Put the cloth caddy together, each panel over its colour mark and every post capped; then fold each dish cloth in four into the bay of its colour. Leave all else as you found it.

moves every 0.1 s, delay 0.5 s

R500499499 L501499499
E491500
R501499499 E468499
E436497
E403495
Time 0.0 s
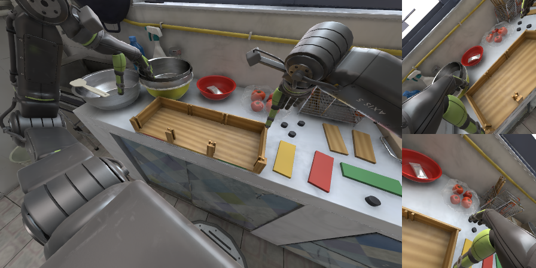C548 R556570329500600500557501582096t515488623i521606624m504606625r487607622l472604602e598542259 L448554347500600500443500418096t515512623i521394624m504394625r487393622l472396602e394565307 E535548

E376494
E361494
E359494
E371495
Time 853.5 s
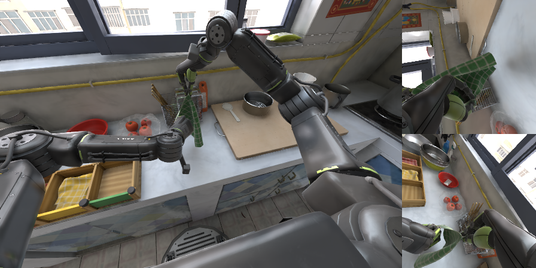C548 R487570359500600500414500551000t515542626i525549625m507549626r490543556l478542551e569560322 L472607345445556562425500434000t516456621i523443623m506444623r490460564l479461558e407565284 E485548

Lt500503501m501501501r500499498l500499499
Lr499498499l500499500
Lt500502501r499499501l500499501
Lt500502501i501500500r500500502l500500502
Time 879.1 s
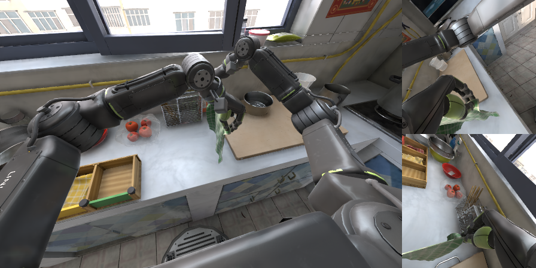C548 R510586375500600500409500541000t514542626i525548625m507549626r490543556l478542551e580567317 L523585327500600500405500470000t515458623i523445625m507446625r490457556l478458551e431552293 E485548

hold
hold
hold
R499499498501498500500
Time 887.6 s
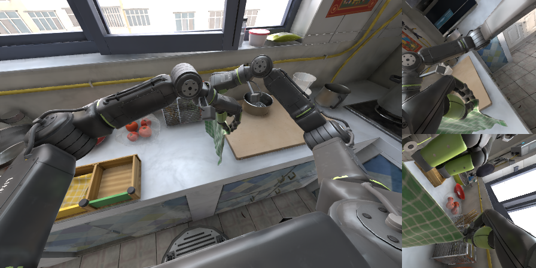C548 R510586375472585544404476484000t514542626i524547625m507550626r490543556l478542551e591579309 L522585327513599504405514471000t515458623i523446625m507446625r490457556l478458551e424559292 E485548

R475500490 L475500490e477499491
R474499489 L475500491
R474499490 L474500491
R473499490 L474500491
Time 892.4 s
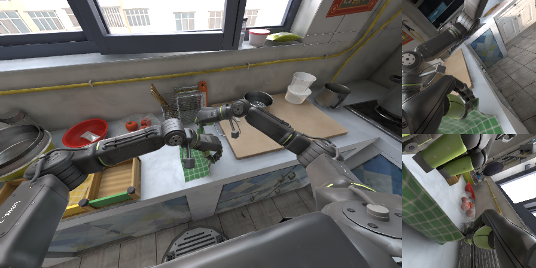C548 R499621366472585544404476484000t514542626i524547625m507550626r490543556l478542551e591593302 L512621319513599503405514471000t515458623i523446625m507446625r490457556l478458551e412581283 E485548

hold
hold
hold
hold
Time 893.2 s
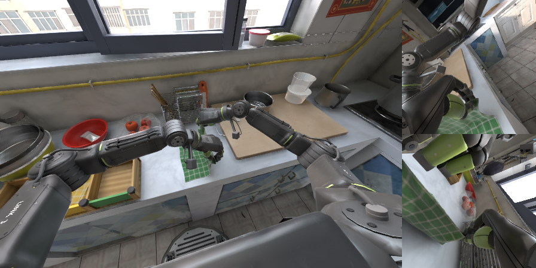C548 R500622366472585544404476484000t514542626i524547625m507550626r490543556l478542551e591593301 L512621319513599504405514471000t515458623i523446625m507446625r490457556l478458551e413581283 E485548

hold
hold
hold
R498500498 L498500499
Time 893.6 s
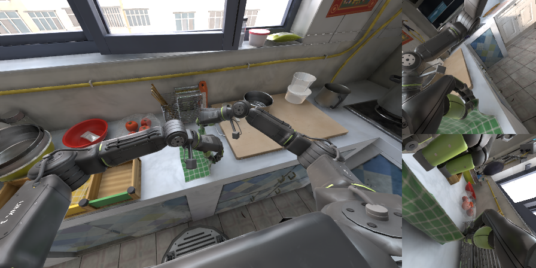C548 R500622366472585544404477484000t514542626i524547625m507550626r490543556l478542551e591593301 L512621319513599504405514471000t515458623i523446625m507446625r490457556l478458551e412581283 E485548

R496501498 L497501498
R493502497 L493502497500500499500
R491503497499499499500 L490504497500500498500
R489504497 L489505496
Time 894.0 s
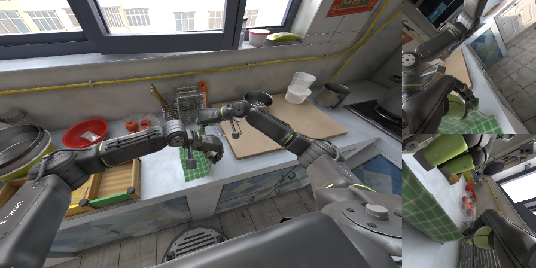C548 R500622366472585544404476484000t514542626i524547625m507550626r490543556l478542551e591593301 L512621319513599504405514471000t515458623i523446625m507446625r490457556l478458551e412581283 E485548

R488505497500499498500 L488506496501500498500
R487505497500499498500 L487506496501500498500
R487506496e491500505 L486506496501500498500
R488507496499499499500 L487506497500500498500
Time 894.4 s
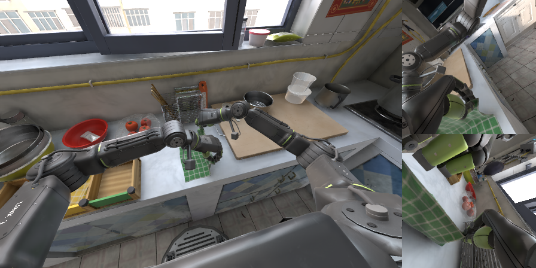C548 R497623366472586543404477484000t514542626i524547625m507550626r490543556l478542551e589594302 L510623318515599504406515471000t515458623i523446625m507446625r490457556l478458551e410583281 E485548

R488507496 L488507497500500498500
R487507497500500498500 L489507497501500498500
R487507497500500498500 L489507497501500498500
R488507496499499498500 L488508497501500498500
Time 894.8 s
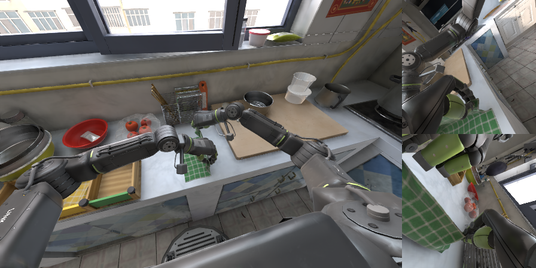C548 R493626365473587542404479483000t514542626i524547625m507550626r490543556l478542551e586595304 L505625317517598504406517471000t515458623i523446625m507446625r490457556l478458551e405585277 E485548

R490508496499500498500 L488508496501500498500
R490507497500500498500 L489508496500500498500
R489507497500500498500 L489508497500500498500
R489507496 L489509497501500498500
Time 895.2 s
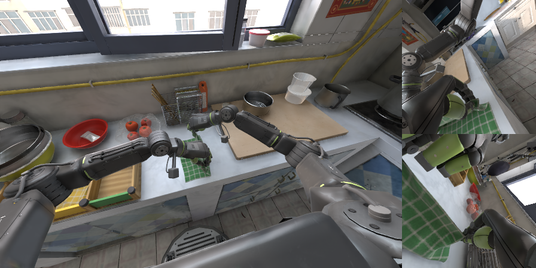C548 R488630364475587541404481482000t514542626i524547625m507550626r490543556l478542551e582596305 L500629316520598505407521471000t515458623i523446625m507446625r490457556l478458551e401587273 E485548

R490508496500500498500 L489510497501500498500
R490508496499499498500 L489509497501500498500
R490508497499499498500 L489508497500500498500
R490509497500500498500 L490509497501500497500
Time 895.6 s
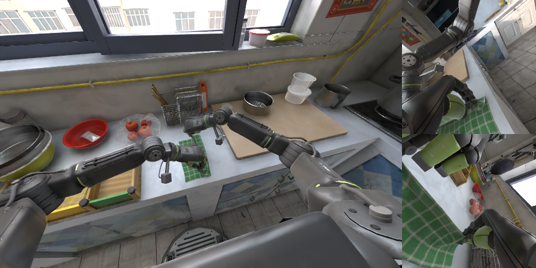C548 R484633363477589540403483482000t514542626i524547625m507550626r490543556l478542551e578598306 L496633315523597506407524471000t515458623i523446625m507446625r490457556l478458551e397589268 E485548

R490509497500500498500 L490510497
R491509497499500498500 L490511497500500498500
R491510497 L490509498501500498500
R492509497500500498500 L491509498501500498500
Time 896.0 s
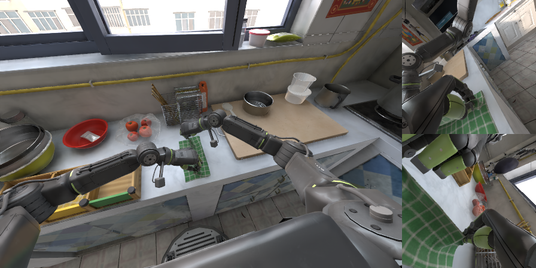C548 R479638361480590539403486482000t513542626i524547625m507550626r490543556l478542551e573599307 L491638314526596507408527471000t515458623i523446625m507446625r490457556l478458551e394592263 E485548

R494507497 L493507498500500498500
R496504498500500499500 L495504498
R497503498 L497502498
Le499498500
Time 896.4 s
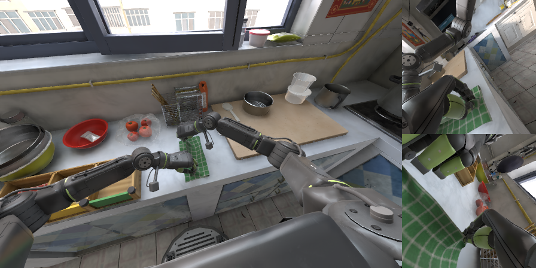C548 R475642361482591538402488482000t513542626i524547625m507550626r490543556l478542551e569600308 L487642314529595508409530471000t515458623i523446625m507446625r490457556l478458551e392594259 E485548

hold
L501499499501500500500
hold
L500499499
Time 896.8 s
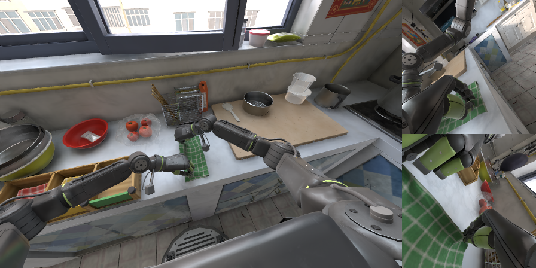C548 R473645360484591538402490482000t513542626i524547625m507550626r490543556l478542551e567601308 L484644313531595508410532471000t515458623i523446625m507446625r490457556l478458551e391595256 E485548

hold
hold
R501499500 L501499499
hold
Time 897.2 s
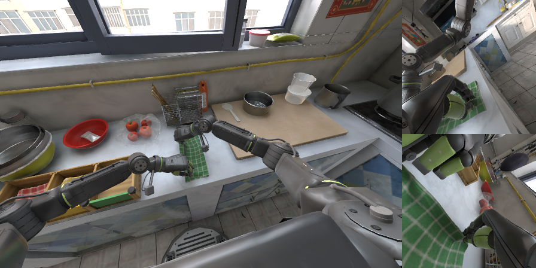C548 R473646360484591538402490482000t513542626i524547625m507550626r490543556l478542551e567601308 L484645313531595509410532472000t515458623i523446625m507446625r490457556l478458551e391595256 E485548

L501499500
R501499499
hold
hold
hold
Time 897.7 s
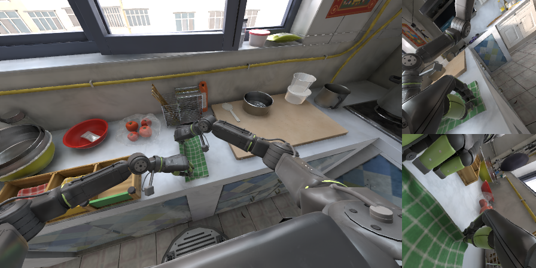C548 R473646360484591538402490482000t513542626i524547625m507550626r490543556l478542551e567601308 L484645313531595509410532472000t515458623i523446625m507446625r490457556l478458551e391595256 E485548

hold
hold
R499500499 L500500499
R498501498 L499501498
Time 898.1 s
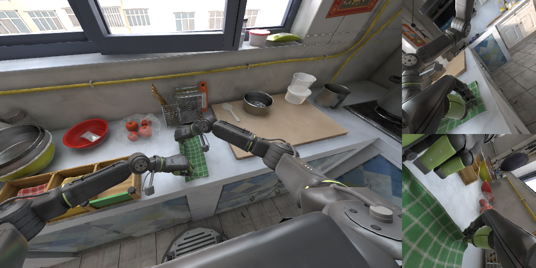C548 R473646360484591538402490482000t513542626i524547625m507550626r490543556l478542551e567601308 L484645313531595509410532472000t515458623i523446625m507446625r490457556l478458551e391595257 E485548

R498501498 L498502498
R499502499 L498502499
R499502499 L499502499
L499502499
R499499499
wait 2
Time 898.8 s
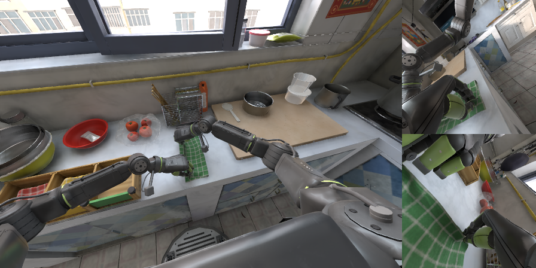C548 R472646360484591538402490482000t513542626i524547625m507550626r490543556l478542551e566602307 L484646313531595509410532472000t515458623i523446625m507446625r490457556l478458551e390596256 E485548

hold
hold
R500499499t504523491i496492496m498489494r500500501l500500501 Lt502486494i498507497m499507496r500500501
R499499499t503514495i498497498m499494496r500498503l501498502 L500498498t501495498i499502499m499501498r500502503l501502502
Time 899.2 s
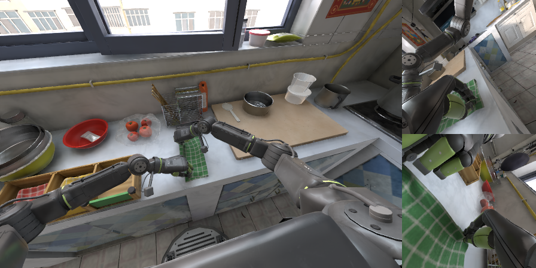C548 R472647360484591538402490482000t513542626i524547625m507550626r490543556l478542551e566602307 L483647313531595509410532472000t515458623i523446625m507446625r490457556l478458551e391596256 E485548

R498498498t501493499i500510501m499509499r500499505l501497507 L499497498t500508501i500494500m499493500r500503506l500501504
R498497498t501500499i501509502m498502499r500498505l501498507 L498497499t500510502i501493501m500493501r500502508l500502505
R498497498t502488498i501517499m498513499r500499504 L498496499t500516501i501487501m500487501
R498496498t501495499i500507499m499505500r500500502l500500502 L498495499t500509501i500494501m500494501r500500504l500500502
R498494498t500486499i499512499m500514500r500500502l500500502 L499493499t500508500i500494500m500493500l501500502
R498492499t500491500m500509500r500500502l500500501 L499492498t500503500
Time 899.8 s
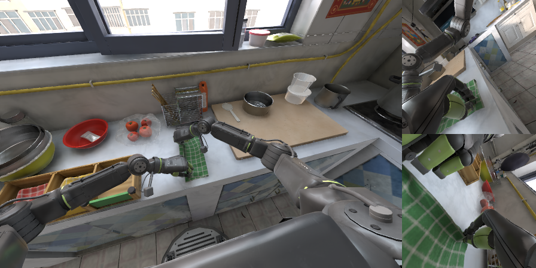C548 R471647360484591538402490482000t514540625i524549625m508552626r490541559l479540554e565602307 L483647313531595509410532472000t515459623i523444625m506444624r490459559l478460553e390596255 E485548

R499490499r500500502 L499490498l500500502
R500487499m500502500r500500502 L499489499l500500502
R501486499 L500487499
R501486499 L502486499
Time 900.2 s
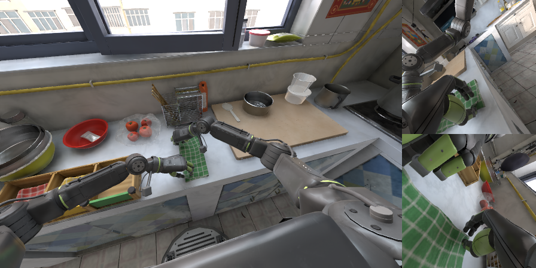C548 R470646359484591538402490482016t515532624i524563625m506562625r490541563l478539559e565601308 L482645313531595509410532472024t515473625i524434626m506434626r490460565l478460557e389595255 E485548

R501491499 L502491499
hold
L500499499
hold
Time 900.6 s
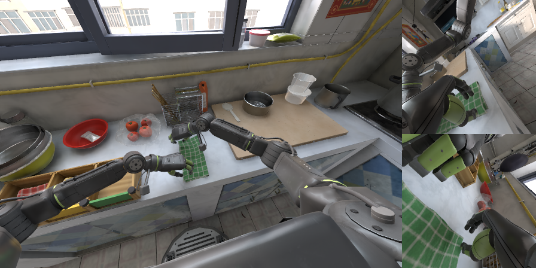C548 R470641359484591538402490482030t515525624i523569625m506569625r490541566l478539560e565600309 L482640313531595509410532472028t515475624i524432625m506431625r490460566l478461559e388593255 E485548

hold
R502498500499501500500 L500498500499499499500
R505497500498503501500 L499497500499497499500
R509496501496506502500 L497496501498494499500
R511495500494508502500t500498500i500502500m500502500 L496496501497491499500t500502500i500498500m500498500
R514494501493510503500 L494495502496488498500e493494495
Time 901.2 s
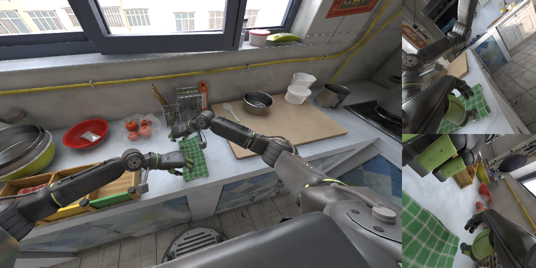C548 R470639359484591538402490482030t515525624i523569625m506569625r490541566l478539560e566599309 L482638313531595509410532472028t515475624i524432625m506431625r490460566l478461560e388592255 E485548

R516493501492512503500 L493494502496487497500
R518492501492512503500 L493493502496487497500
R518492501492512503500t500498500i500502500m500502500 L494494503496487498500t500503500i500498500m500498500
R517492501492512503500 L494494503496487498500
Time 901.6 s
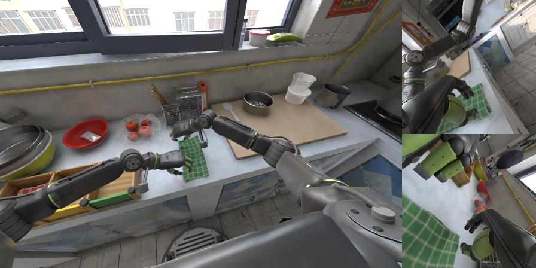C548 R473638360485593534401487490031t515524624i523570625m506570625r490541566l478539560e568599309 L481637313532594508413533463029t515475624i524431625m506430625r490460566l478461560e387591254 E485548

R517493501491512503500 L493494502495486497500i500498500
R516493501491512503500 L493493503495486497500
R516493500492513503500t500498500i500502500m500502500 L493494504496486498500t501502500i500498500m500498500
R515495498492513504500 L494495505496487498500
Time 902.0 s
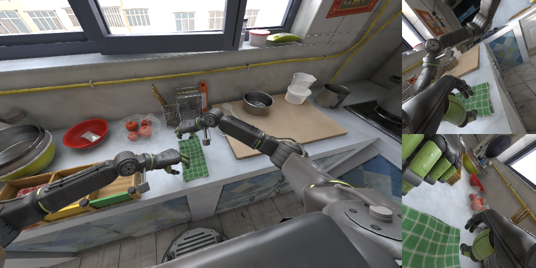C548 R481635360485596525402482510034t515523624i523571625m507572625r490541566l478539560e574599307 L478635315534594509423533445033t514477624i524429626m506428625r490460566l478461560e384590251 E485548

R514497496492512504500 L496497505495487498500
R512498495492512504500 L498498507495487498500
R511499494492512504500 L499499509495486498500
R511500493492512505500 L499500509495486498500
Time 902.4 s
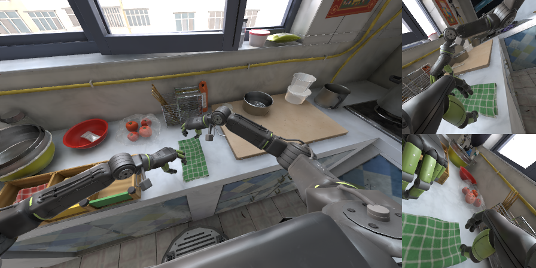C548 R488633360484598514408480533039t515521624i523574625m507574625r490541566l478539560e579599305 L474633317536593510440531427038t515480624i524427626m506426626r490460566l478461560e383593247 E485548

R510501493492512505500t500498500i500501500m500502500 L498501508495487498500t500502500i500498500m500498500
R510501494492512504500 L499501508495487498500
R509501494491512504500m500501500e509501493 L499501508495487498500
R510501493492512504500 L499500508495487498500
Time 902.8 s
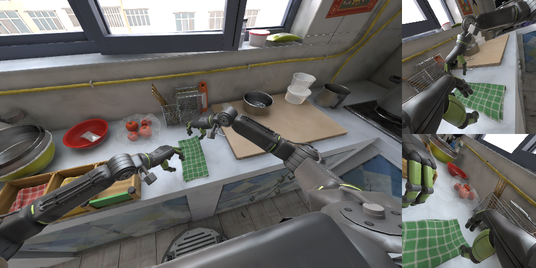C548 R493632359480598506415480549040t515520624i523575625m507575625r490541566l478539560e584600301 L473632320537592510454527415040t515481624i524426626m506425626r490460566l478461560e386597246 E485548

R510501492492512504500 L498500509495487498500
R510500492492512504500 L499500509495487498500
R508501491492512505500t500497500i500503500m500502500 L500501509495487498500t500503500i500497500m500498500
R505503490493512504500 L502503510496487498500e513507509
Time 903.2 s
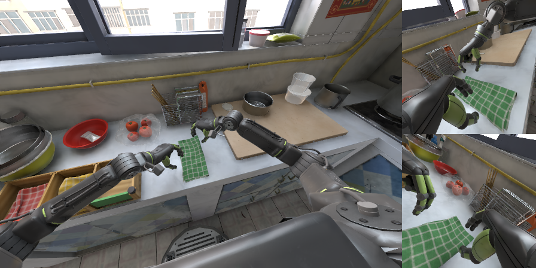C548 R497633356474597498427482566043t515518624i523576625m507576625r490541566l478539560e588602297 L473633324538592510473521406043t515482624i524424626m506423626r490460566l478461560e390602246 E485548

R501504489494513503500 L503504512497488499500t500502500i500498500e514507510
R497507486495514502500 L505505513497488499500
R493509484496514502500 L507508514497489499500
R490510485497512502500 L508510513498490499500
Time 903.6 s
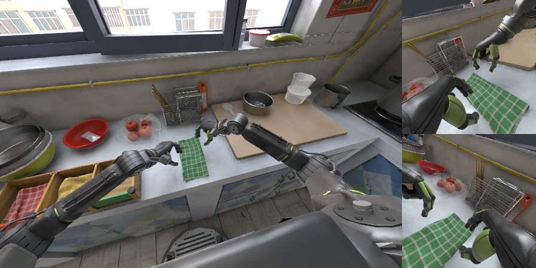C548 R501634352466594491444487581046t515517624i523577625m507577625r490541566l478539560e592603293 L472634329540591510495514401046t515484624i524422626m507422626r490460566l478461560e395607248 E485548

R489510487498511501500 L509511512498492499500
R489509489499508500500 L510510508499495500500
R490509492499504500500 L509509504500497500500
R492507495500502500500 L506506501500498500500
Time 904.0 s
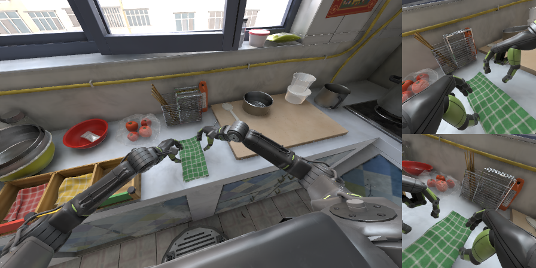C548 R499637347461592492460491591048t515515624i523578625m507578625r490541566l478539560e592608288 L474636334539591513510509401048t515485624i524421626m507421626r490460566l478461560e402610253 E485548

R495504497 L504503501
R497501498 L502501500
hold
hold
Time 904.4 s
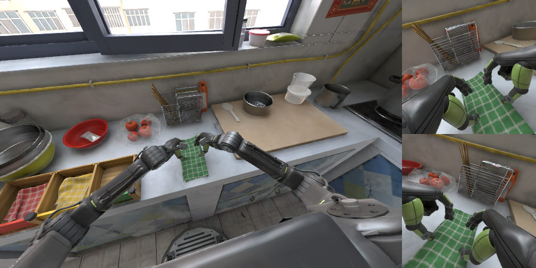C548 R495642343459591494471493595048t515515624i523578625m507578625r490541566l478539560e587614284 L478641338539591514519507402048t515485624i524421626m507421626r490460566l478461560e409614255 E485548

hold
R500501500 L499501499
R500503500 L499504499
R500507498 L499507499
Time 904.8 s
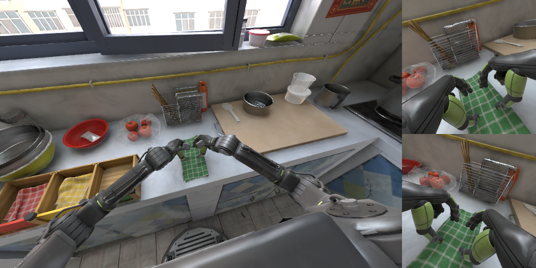C548 R494643342459591495472493596048t515515624i523578625m507578625r490541566l478539560e586616283 L479642339539591514520507402048t515485624i524421626m507421626r490460566l478461560e410614255 E485548

R499509497 L499509498
R499509498 L500509498
R499507498 L500508499
R499506499 L500506499
R499505500 L499505499
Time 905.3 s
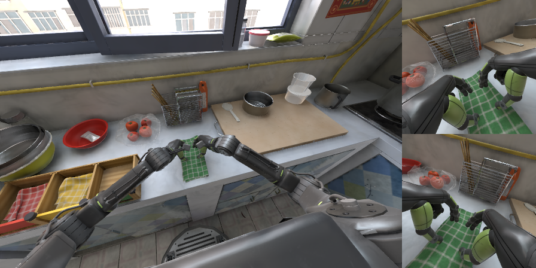C548 R494644342459591495472493596048t515515624i523578625m507578625r490541566l478539560e586616282 L479644339539591514520507402048t515485624i524421626m507421626r490460566l478461560e410615255 E485548

R499503499 L499503499
R499502499
R499502499 L500502499
Rt500499501
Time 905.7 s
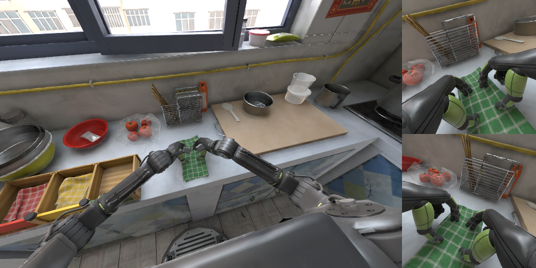C548 R493648342459591495472493596048t515515624i523578625m507578625r490541566l478539560e585617281 L479648339539591514520507402048t515485624i524421626m507421626r490460566l478461560e411616253 E485548

hold
Lt499500500
R499503498t500501500 Lt499499500i500501500m500501500
R499503497t501508499i500497500m500497499r500500499l500500499 L500502498t499494499i500503499m500503499r500500499l500500499
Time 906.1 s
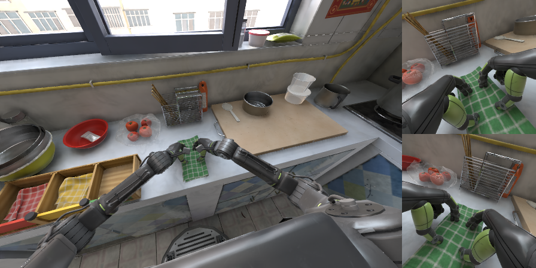C548 R493649343459591495472493596049t515515624i523578625m507578625r490541566l478539560e585617282 L479648339539591514520507402048t516485624i524421626m507421626r490460566l478461560e411616254 E485548

R500503497t501516498i500493500m499493499r500500497l501500497 L500501497t500488498i499506499m500506498r500500497l501500497
R500503497t502526494i499487498m499488497 L500501496t501479496i499510498m499510497
R500502497t502530491i499484497m499485496r500500497l501501497 L500501497t502472493i499514498m499514497r500500497l501500497
R500501496500500500500t501518495m500488498r500500497l501500498 L500500497t501479494i499512498m499512497r500500497l500500498
R501499496t500504500i500495500m500494500l500500498 L500499496t500492498i500507499m500508499l500500498
R501499496t499494503i500501501m500500501r499500500l501500500 L500499496t499504503i500502501m500503501r500500497l500499498
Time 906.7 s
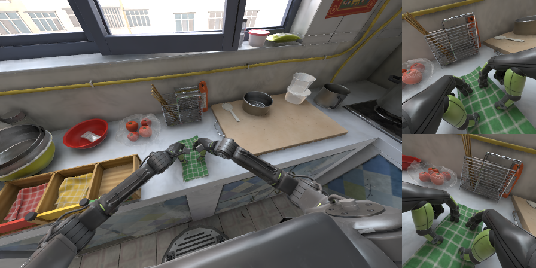C548 R493649342459591495471493596040t516521624i523575625m506575624r490541565l479539558e585617281 L479649339539591514520507402040t516480624i524425625m507424625r490460565l479461558e411616253 E485548

R501500496t498486505i501505502m500504502r500500502l500500502 L500499497t499507504i500500501m500500502l500500498
Rt498481505i501508502m500507503r500500504l500500504 L500499497t499509503i500498501m500498502r500499500l501500500
R500500497t499486504i501505502m500505503r500500504 L500500497t499511503i501495501m500495502r500499504l501501504
R501500497r500500502 Lt499513503i501494502m500494502r500500504l500501504
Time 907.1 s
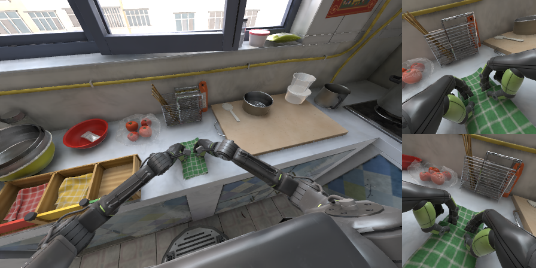C548 R493649341459591495471493596003t517545618i523562623m506563622r490541561l479540555e585618280 L479649337539591514520507402002t517455618i522438623m506437621r490460561l479461555e411617252 E485548

R501501497t499498501i500498500m500501502r500500502l500500501 L500501498t499508502i501497501m500496502r500501503
Rr500500501 L500500498r500500502l500500502
R500502497t499501500 L500501497t499500501m500497502r500499503l500500502
R500502496t500508498i500496499m500497499r500500499 L500501497t500493499i500503499m500501500r500499501
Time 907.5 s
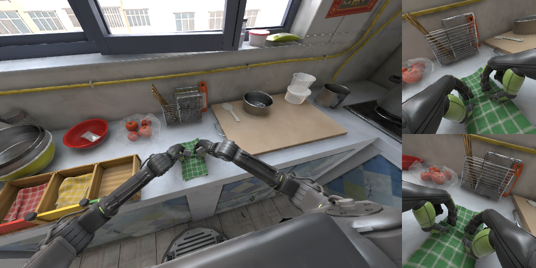C548 R494649340459591495471492596022t516530623i524568625m506566624r490540564l479539558e586618280 L479649337539591515520507402011t516463622i523437624m506437623r490460560l479460554e411617252 E485548

R501502496t500515496i499493498m500493498r500500497l500500497 L501501497t501485496i499507498m500505498r500499498l500499498
R501501497t502524492i498488497m499489496 L501501497t502476491i498512497m500510496l501500497
R501500497t503527488i498486495m499486494r500500497 L501501497t503473488i498513496m499513495r500500497l501499497
R501500497t502522490i499488496m499488495r500500497l501501498 L500500497t502480490i499511496m499511496r500500497l501499498
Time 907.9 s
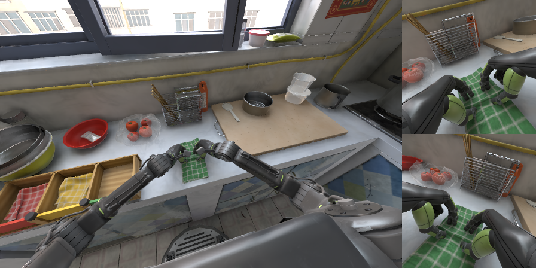C548 R494649340459591495472492596026t516527625i524567626m506568626r490540566l479539559e586618280 L479649336539591515520507402023t515472624i524433625m506434624r490460564l479461558e411617252 E485548

R501500497t502520490l501501498 L500499496t502481491i499512496l500500498
R500499497t502521490i498488496m500488496r500500497l501501498 L500500496m500510497r499500497l500500498
Rt502522489i497487495m500487495r500500497l500500498 L500500497t502480490i498513495m500511496l500500498
R500500497i498486495l500500498 L500500497t502479489i497514495m500512495r500499497l500499498
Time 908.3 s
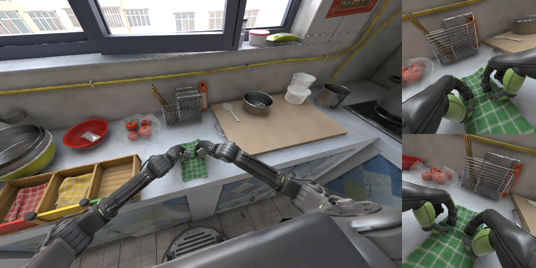C548 R494649339459591495471492596002t517543620i523558623m506561623r490540563l479539557e587618279 L480649335539591514520507402001t517456620i523441623m506440622r490459563l479461557e411617251 E485548

R500499497t502523488i498485494m499486494r500501497l500500498 L500500497i497515495l500499498e497498501
R501499497l500501498 L501500497t502478489m499512495r500499498l500499498
R500499497t502524488i497484494 L501499497i498516494
R500499497r499501499 L501499496m499512495r499499499l500499499
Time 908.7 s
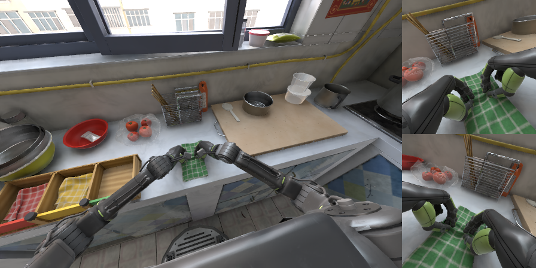C548 R494649338459591495471493596000t517544621i523559624m506560623r490540560l479541554e587618278 L480649334539591515520507402000t517455620i524441624m506441623r490459560l479460554e410618250 E485548

R500499497 Lt503477487i498517493m500513494
Rt502525486i498483493m498486493r499502499 Lt503476487r500499499
hold
hold
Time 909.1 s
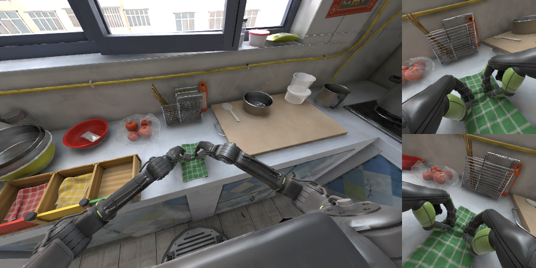C548 R495649337459591495471493596000t518544621i523558625m508559624r491541557l478541552e588618278 L480648333539591515520507402000t517455621i523441625m505443623r490458557l478459551e410617251 E485548

Lm500513494
hold
hold
Lt502475487
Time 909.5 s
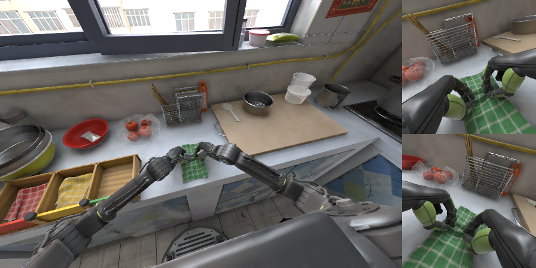C548 R495649336459591495471493596000t518543622i524558625m507559624r490543556l478541551e588618277 L480648333539591515520507402000t517455621i524443625m506443623r490457556l478458551e410617250 E485548

L500499499i497516494
R500498499 L500498499m497514493
R500496499 L500496499
R500493500 L500493499t502474486
R500491501 L500492499t501479488m500513493
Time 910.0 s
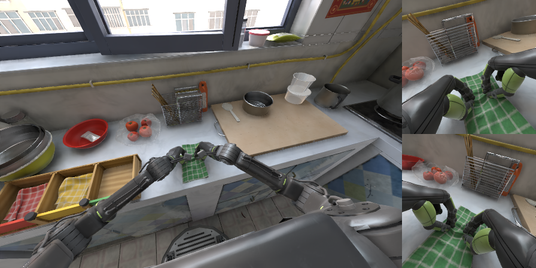C548 R495649336459591495471493596000t518543622i524558625m507559624r490543556l478541551e588618277 L480648333539591514520507402000t517455621i524443624m508443624r490457556l478458551e410617250 E485548

R500490500t501526486m498486493 L499490499t502482490i496513494m500508496
R500489499 L499488499
R500488499 L499487499t503481489i496514494m500509496
R500486499 L500487499t503481489m501508496
